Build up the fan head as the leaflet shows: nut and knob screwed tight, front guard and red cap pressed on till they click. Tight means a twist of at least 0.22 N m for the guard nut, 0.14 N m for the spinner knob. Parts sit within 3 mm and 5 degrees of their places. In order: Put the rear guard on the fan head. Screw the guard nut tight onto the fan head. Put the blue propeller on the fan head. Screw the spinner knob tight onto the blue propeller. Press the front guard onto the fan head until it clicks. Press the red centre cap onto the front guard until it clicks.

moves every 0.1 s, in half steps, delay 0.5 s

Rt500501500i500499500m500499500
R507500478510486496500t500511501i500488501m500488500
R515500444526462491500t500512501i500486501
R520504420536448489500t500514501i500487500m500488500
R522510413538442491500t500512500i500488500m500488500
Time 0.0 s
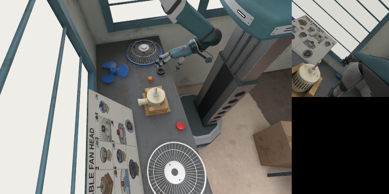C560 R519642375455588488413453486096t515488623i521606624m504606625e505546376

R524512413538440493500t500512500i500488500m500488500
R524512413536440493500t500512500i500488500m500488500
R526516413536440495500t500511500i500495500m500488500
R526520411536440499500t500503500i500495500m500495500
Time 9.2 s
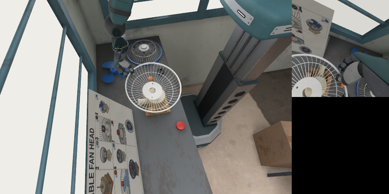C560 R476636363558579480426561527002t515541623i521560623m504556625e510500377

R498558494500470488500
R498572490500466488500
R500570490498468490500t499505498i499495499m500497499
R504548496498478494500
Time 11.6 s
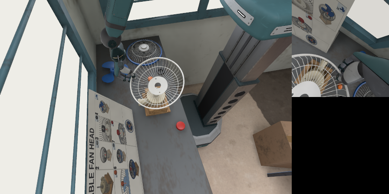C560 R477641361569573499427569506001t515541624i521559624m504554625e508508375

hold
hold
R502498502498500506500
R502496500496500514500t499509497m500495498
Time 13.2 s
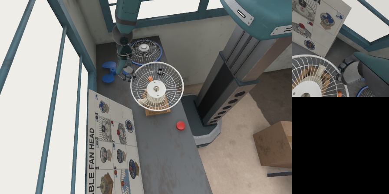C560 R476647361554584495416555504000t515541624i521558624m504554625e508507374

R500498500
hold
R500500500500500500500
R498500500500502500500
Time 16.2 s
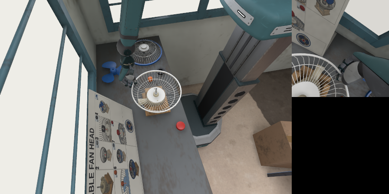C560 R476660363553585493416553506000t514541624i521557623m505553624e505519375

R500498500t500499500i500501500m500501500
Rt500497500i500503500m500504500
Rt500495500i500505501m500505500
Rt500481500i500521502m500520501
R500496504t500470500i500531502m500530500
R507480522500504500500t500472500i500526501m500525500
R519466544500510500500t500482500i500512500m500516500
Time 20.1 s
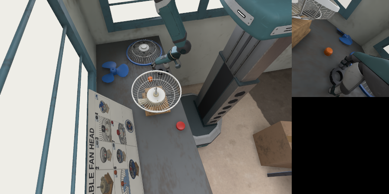C560 R514689410500600500403500526057t515511624i521582625m504582625e508555415

Rt502525494i499485497m500493498
Rt502526494i499482496m500489498
Rt501525494
hold
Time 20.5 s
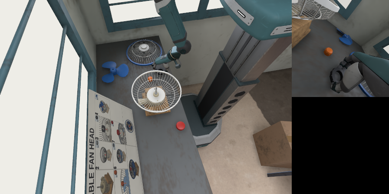C560 R514689410500600500403500526045t515517624i521576626m504577625e508555415

hold
hold
hold
R498494500
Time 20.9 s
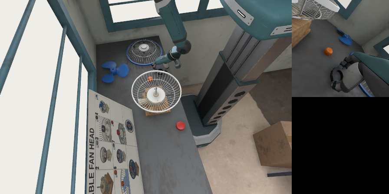C560 R514689410500600500403500526042t515518624i521575625m504576625e508555415

R498466500
R498436496
R496412488500496500500
R497400476500492500500
R495400464500486500500
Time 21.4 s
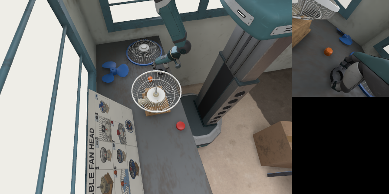C560 R514688410500600500403500526042t515518624i521575625m504576625e508554415

R491404452500482500500
R490414438500476500500
R488424426500472500500
R486434414500468500500
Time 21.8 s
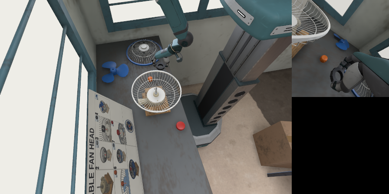C560 R513670407500600500403500523042t515518624i521575625m504576625e505538413

R486444406500466500500
R484458402498466500500
R483470398498466498500t500526493i500483496m501490497
R483484392498466498500
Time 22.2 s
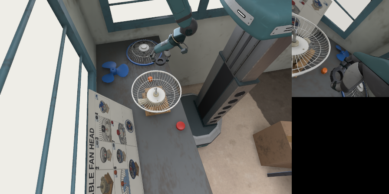C560 R511649392500600501400500503042t515518624i521575625m503576625e504518399

R483498390498468500500
R482524404498474500500
R486548424500480500500
R491562456500488500500
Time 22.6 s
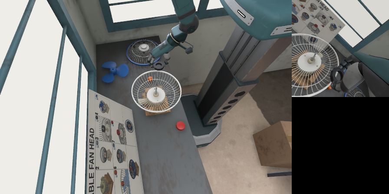C560 R507641374500600501402500480042t515518624i521575625m504576625e508504378

R498566482
R502558496t503526494
R504544500
R504524500
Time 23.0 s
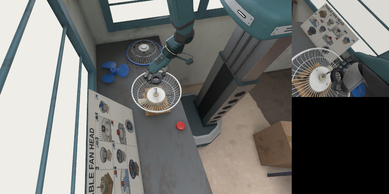C560 R504646354500600501408500461042t513518624i522575625m504576625e512506362

hold
R500500500
hold
R500500500
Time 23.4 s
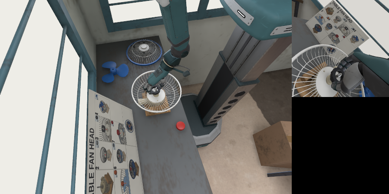C560 R503658352500600501409500459042t513518624i522575625m504576625e510519359

R504506498500498500500
R508512498502494502500
R506514498t504526494
R502514500
R500514500
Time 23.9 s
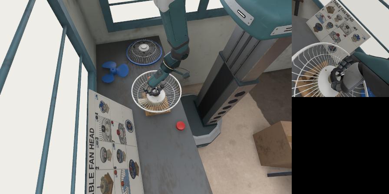C560 R504659352500600500409500459042t513518624i522575625m504576625e510521359

R500514500
R500508500
hold
hold
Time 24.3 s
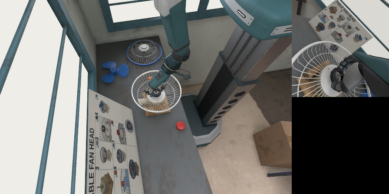C560 R505662351499600501410500457042t515518624i522575625m504576625e510524358

Rt502520496i499488498m500492498
R500500500498500502500t501507499i500496499m500497499
R496494500494502514500t500499500i500501500m500501500
R490488500487502526500t500497500i500503500m500503500
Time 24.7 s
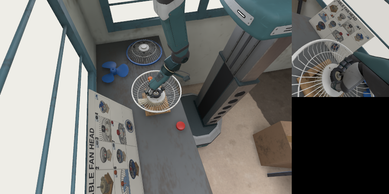C560 R505664351499600501410500457042t515518624i522575625m504576625e510526358

R486484500483504534500t500497500i500505500m500506500
R486484500481504540500t500487499i500516500m500516500
R486486500481502540500t500481499i500526500m500525500
R488490494483502536500t500482498i500523499m500523500
R491496468487494522500t499483495
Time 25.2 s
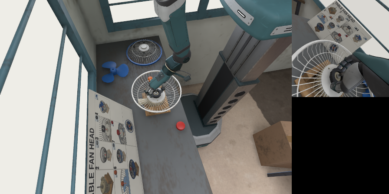C560 R504663351490599497410489458049t515512625i522576625m504577625e510529358

R489500444496486508500t499487495i499504499
R471500445t499497499
R451498463t500503502i500503499
R440496497498506500500t499509504
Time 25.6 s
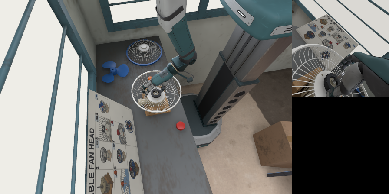C560 R500659350463592484416460463096t516490623i522602625m504601626e510541359

R441498531500514502500t494513505
R465498555500516502500t487512504
R500498564502514500500t482503501
R533500553502508500500t487497498
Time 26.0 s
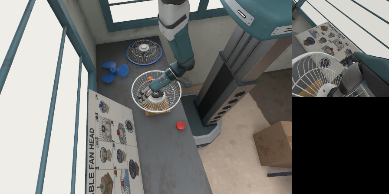C560 R494659340461590480420457459096t520476618i521606624m504606625e512540354

R555502531t492494497
R562502500502494498500t497492497
R557502471502486498500t502492498
R535502447500482500500t505495499
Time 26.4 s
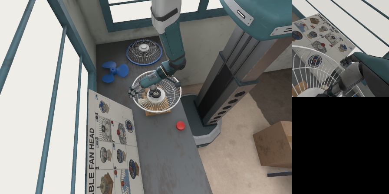C560 R485659350459590483416455469095t516496625i521606624m504606625e508539363

R510502436498482500500t508499501
R475502443t510503502
R445502463t508507503
R434500496500506502500t502510503
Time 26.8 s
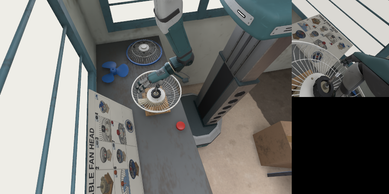C560 R497659351460590483417456465096t504488621i521606624m504606625e510542360

R441500529500512502500t496509502
R469500553500516500500t492505501
R498502564500514500500t493501500
R531502555502510500500t493497499
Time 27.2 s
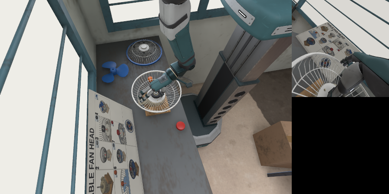C560 R494659340461590480420456459096t521484621i521606624m504606625e512540354

R553504535t494495499
R564504504502494500500
R559504473500486500500t504492499
R537504449500484500500
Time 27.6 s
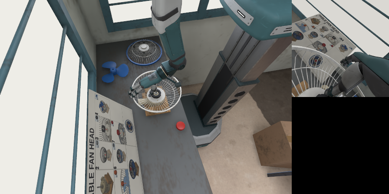C560 R486659351459590484416456469091t517500625i521606624m504606625e508539362

R510504436498484500500t514500501
R469504441t517503502
R439504458t513505501
R434500494498506502500t504504501
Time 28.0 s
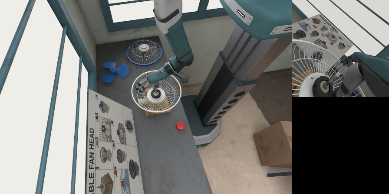C560 R497659351459590483418456464096t501493622i521606624m504606625e510543360

R445498529500512502500t499504501
R461498551498516504500t497507502
R488502564500516502500t489505502
R527502557502510500500t491498500
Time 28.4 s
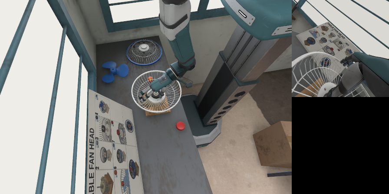C560 R494660340461590480420456459096t522489622i521606624m504606625e512540354

R557502537t490495499
R570500502500494500500t492491499
R567500470500486500500t499489499
R539502447500482498500
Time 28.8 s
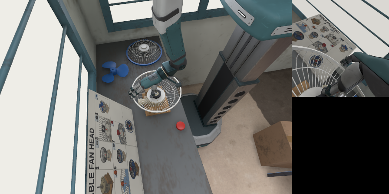C560 R485659349459590484416456468092t527499624i521606624m504606625e508539362

R506504434498484498500t513497501
R469506441498490500500t516503503
R439506458496498504500t520506504
R424508486494508506500t523511505
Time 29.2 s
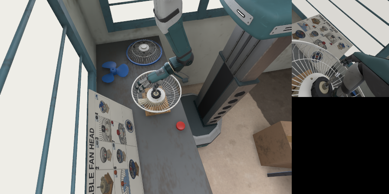C560 R497659351459590483418456464095t499496622i521606624m504606625e510542360

R426512514492514506500t522514505
R441510535492516510500t517520507
R465508545492516514500t510525509
R491510538492512514500t503525509
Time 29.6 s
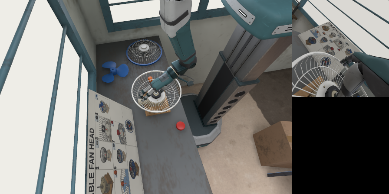C560 R496658342464591482419459457096t504477617i521606624m504606625e512537354

R521510527t493526510
R544510499498494510500t490527511
R551510473502484508500t486522509
R535516475518480496500t488515505
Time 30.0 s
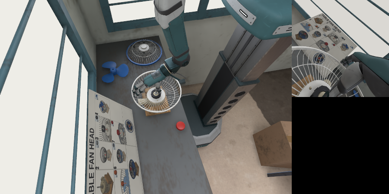C560 R490658351464592486414461467096t536472615i521606624m504606625e508536362

R516524490532480483500t490507502
R510528498537478477500t489499499
R512530500537478475500t486493498
R514532504531478477500t484486496
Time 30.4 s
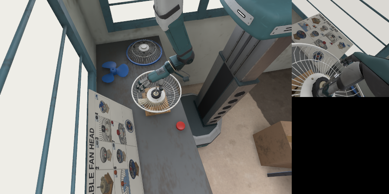C560 R498658351462591484416459465095t528496625i521606624m504606625e509540360

R514532506524482483500t485479495
R510524504514488490500t492480495
Rt503489498
Rt506494500
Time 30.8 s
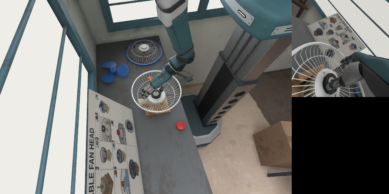C560 R502661350480598503418486444079t522512627i521606624m504606625e511528356

Rt506498501
hold
Rt502511502i500495501m500494500
Rt501513502i500488501m500488500
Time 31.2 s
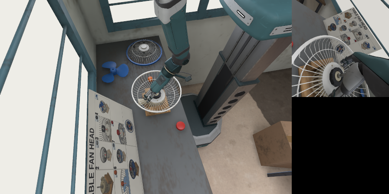C560 R504665351489598514423500436096t509490622i521606624m504606625e511527356

R500498500t501513501i500486501m500488500
Rt500509500i500488500m500488500
Ri500489500m500488500
Ri500489500m500488500
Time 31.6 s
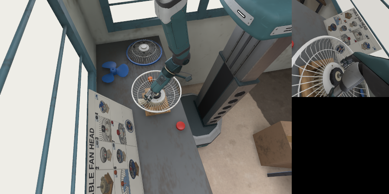C560 R504665351488598514423500436096t515492624i521602625m504603625e511527356

Rt500502498i500489500m500488500
Rt500509500i500488500m500488500
R500500502498504500500t500511500i500495500m500493500
R496500504486522492500t500511500i500495500m500495500
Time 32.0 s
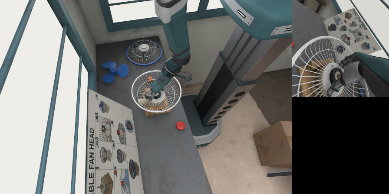C560 R504665351488598514423500436069t515505626i521587626m504589625e511527356

R496502506474542483500t500510500i500500499m501500500
R494500506468552483500t500502499i500496499m500498499
R494500506466552485500t501509499i499491499m500495499
R496500508466552489500t503516497i499486498m500491498
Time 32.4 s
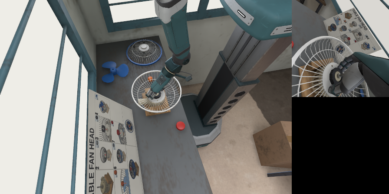C560 R504665351490599512421499439047t515513625i521575626m504575626e511527356

R500500510466548493500t503519497i499487497
R500500508478530495500t506519497m500492498
Rt509519497
Rt512519497
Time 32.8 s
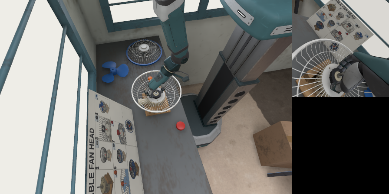C560 R504665351502599489404499473044t513514624i521573625m504575625e510527359

R500502506500502500500
Rt510514498i498491498m500493498
R500500506t503505500i499497500m500498500
R500498506t500499500i500501500m500501500
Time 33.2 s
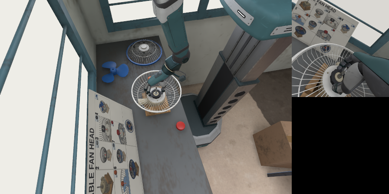C560 R504665351502597476400500491043t509515624i522572625m504575625e509530360

Rt500497500i500503500m500503500
R500492506t500495500i500504500m500505500
R500460504502500500500t503492500i499511499m500509500
R496428504502498500500t504496500i499510499m500506500
R492408508504498500500t505499501i499506500
R488408512504500500500
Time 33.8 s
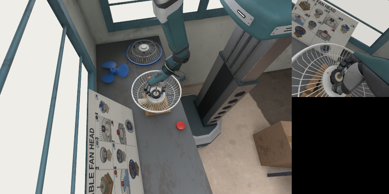C560 R504665351502597476400500491047t509514624i522574626m504576625e509530361

R490444510
R496482504t501501500
hold
hold
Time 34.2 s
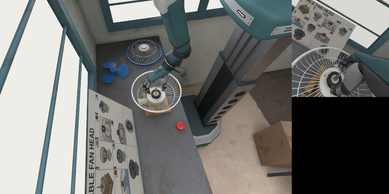C560 R503654352502597478400500491062t512508624i522584625m504584625e510515362

hold
Rt500498500i499503500m500495499
Rt500491501i497510501m500482490
Rt501484500i496513500m501464470
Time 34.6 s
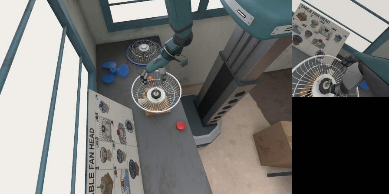C560 R502644354502598479400500491061t514509625i521585626m504584625e511507364

Rt501482499i496516498m502466456
Rt501487498i497511498m502481462
hold
Rm500499492
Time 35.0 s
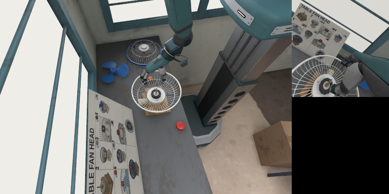C560 R502644354502598479400500491061t514508624i521586626m504581624e511507364

hold
Rm500500499
hold
hold
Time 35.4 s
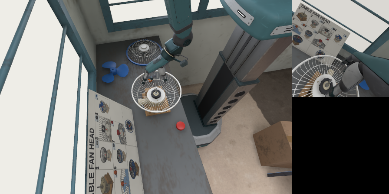C560 R502644354502598479400500491070t515489623i516605624m506544578e511507364

R498494502t499503501i499498501
R480468519502504502500t499517502i499487501
R457442539504508502500t500516501
R439452554506512500500t500512500i500489500
R430476564506514498500t500508499i500492499
R424498568506516500500i500497500
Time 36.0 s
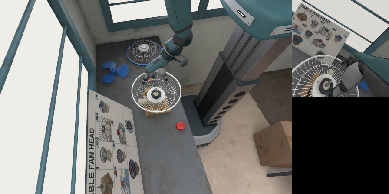C560 R502644354502598479400500491071t516488623i516603625m506544574e511506364

R424514570506514500500t500503500
R426524568506512500500t500508500i500495500m500500499
R428532568506512500500t500501500i500498500m500500501
R430540566506510500500t501507500i501493500m500500499
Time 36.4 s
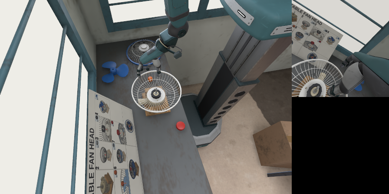C560 R491634363499598482400499498047t515504624i515589626m506544574e513495376

R428546564506508500500t500497500i500501500m500500501
R432548560506508500500
R436550560504506500500
R441552559506506500500
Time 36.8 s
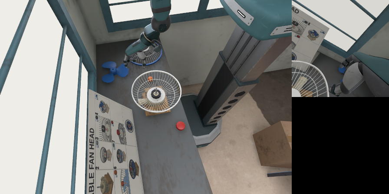C560 R475638377498599487400499508038t515511624i515584625m506544574e509500387

R443556559506504500500
R441562557506504500500
R441566555506502500500
R449566549506502500500
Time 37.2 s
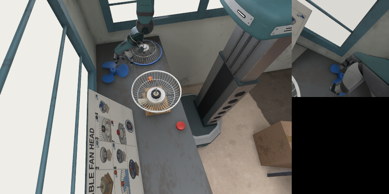C560 R460648390498600490401500515039t515510624i515583625m506544575e505511396

R457564541
R465560529504500500500
R476550519
R488530510502498502500
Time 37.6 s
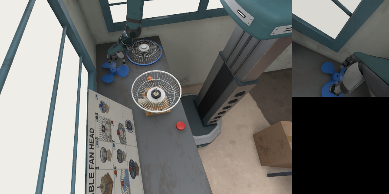C560 R446662402499600494402500517040t515509624i515584625m506544575e503528402

hold
hold
hold
R500512500
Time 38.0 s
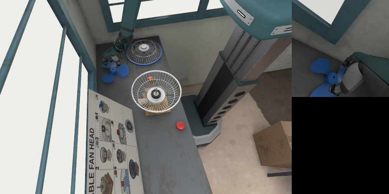C560 R437675410500600497402501518040t515509624i515584625m506544575e504545405

R502526500500500500500
R504530500
R502526500
R502518500
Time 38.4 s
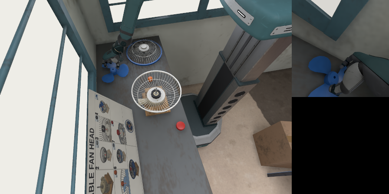C560 R436678411500600498402500517040t515509624i515584625m506544575e504546405

hold
hold
hold
Rt500512500i500488500
